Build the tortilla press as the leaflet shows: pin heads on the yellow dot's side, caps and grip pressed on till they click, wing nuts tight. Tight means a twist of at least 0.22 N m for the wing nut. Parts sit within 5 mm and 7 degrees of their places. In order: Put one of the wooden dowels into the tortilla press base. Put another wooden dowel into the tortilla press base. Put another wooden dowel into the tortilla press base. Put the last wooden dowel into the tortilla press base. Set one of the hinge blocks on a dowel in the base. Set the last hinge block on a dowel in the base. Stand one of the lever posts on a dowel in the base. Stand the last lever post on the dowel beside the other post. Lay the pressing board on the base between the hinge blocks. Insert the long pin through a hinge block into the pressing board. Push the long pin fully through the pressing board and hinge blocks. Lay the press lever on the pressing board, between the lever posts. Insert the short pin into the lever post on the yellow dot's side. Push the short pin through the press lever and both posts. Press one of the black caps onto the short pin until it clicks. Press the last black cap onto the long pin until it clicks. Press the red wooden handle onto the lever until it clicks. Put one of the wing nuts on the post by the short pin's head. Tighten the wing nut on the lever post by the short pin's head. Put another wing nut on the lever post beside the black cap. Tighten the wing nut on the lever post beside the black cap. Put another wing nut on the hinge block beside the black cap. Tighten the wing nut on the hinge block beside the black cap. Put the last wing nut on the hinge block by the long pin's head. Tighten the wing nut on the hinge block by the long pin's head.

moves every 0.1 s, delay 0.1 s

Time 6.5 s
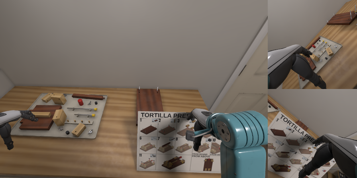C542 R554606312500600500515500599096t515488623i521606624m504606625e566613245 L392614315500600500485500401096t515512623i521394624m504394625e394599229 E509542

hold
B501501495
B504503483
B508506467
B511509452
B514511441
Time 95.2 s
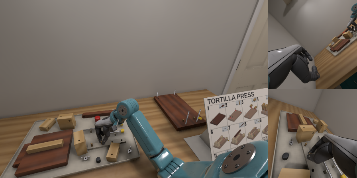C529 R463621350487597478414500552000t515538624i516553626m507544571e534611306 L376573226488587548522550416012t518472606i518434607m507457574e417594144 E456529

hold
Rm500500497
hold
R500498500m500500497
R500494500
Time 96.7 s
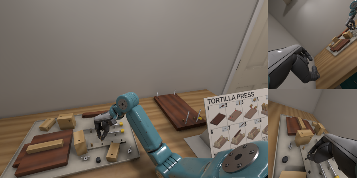C529 R464613350487597477414500551000t515538624i516552626m507544565e532609309 L376573226488587548522550416012t518472606i518434607m507457574e417594144 E456529

R520477523
R529480533500501500500
R534486538500505500500
R535491538500511500500
R534494536500519500500e511496506
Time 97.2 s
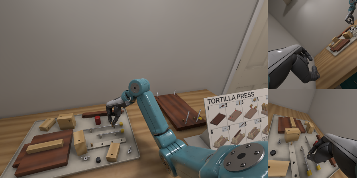C529 R476603364485597478417500556000t515538624i516552626m507544565e536603319 L376573226488587548522550416012t518472606i518434607m507457574e417594144 E456529

R533495535500528500500
R536498537500535500500
R540499542500541500500
R543500545500543500500
R543501545500543499500
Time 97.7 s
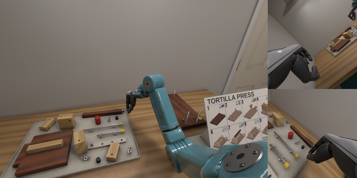C529 R495602385475596489461501592000t515538624i516552626m507544565e542602320 L376573226488587548522550416012t518472606i518434607m507457574e417594144 E456529

R542502545500543499500
R542503545501544500500
R541504545501544500500
R540504544501542499500
R536504540501537499500
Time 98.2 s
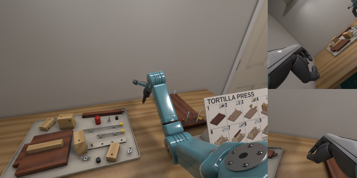C529 R517603410473596509536502593000t515538624i516552626m507544565e541598324 L376573226488587548522550416012t518472606i518434607m507457574e417594144 E456529

R533505536501531499500
R533506538501521499500
R536507541501512499500
R536510541501505499500
R533514537501502499500
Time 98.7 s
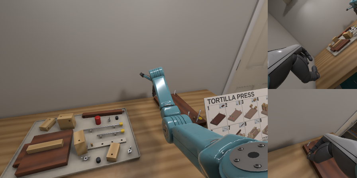C529 R536606431480596518570502571000t515538624i516552626m507544565e539585334 L376573226488587548522550416012t518472606i518434607m507457574e417594144 E456529

R522518524
R511520512
R503514505
hold
R500501500
